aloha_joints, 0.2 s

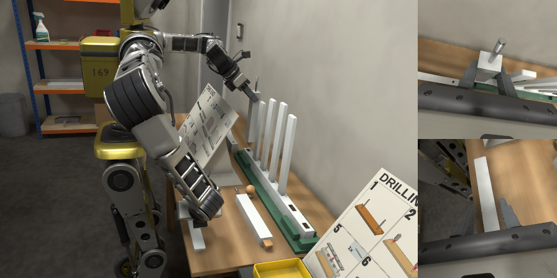R joints 60 95 -121 105 -34 43 46, 177 -342 35, 0 71 -71, 100 0 0, 44. L joints 87 16 -90 117 -137 99 98, 450 -2 276, 71 1 -71, 1 -100 0, 36. Torso joints 477. Base. Camera 43 -1019 588, 22 88 -41, 98 -21 5
[1.522, 0.273, -1.569, 2.049, -2.392, 1.729, 1.719, 0.32, 1.046, 1.666, -2.108, 1.831, -0.585, 0.753, 0.794, 0.40, 0.477, 0.000, 0.000, 0.000]

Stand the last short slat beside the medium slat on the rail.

[1.523, 0.273, -1.569, 2.050, -2.393, 1.730, 1.720, 0.23, 1.031, 1.623, -2.135, 1.792, -0.529, 0.729, 0.735, 0.40, 0.477, 0.000, 0.000, 0.000]
